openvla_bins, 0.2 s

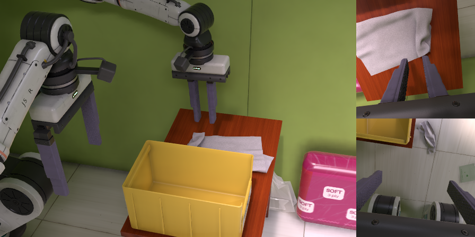R -182 80 845, 6 80 59, -28 58 -76, 128. L 67 -5 1154, 11 81 58, -94 -11 33, 28. Camera 1107, -6 -80 -59

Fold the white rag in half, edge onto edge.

128 128 128 128 128 128 255 139 130 129 120 98 104 63
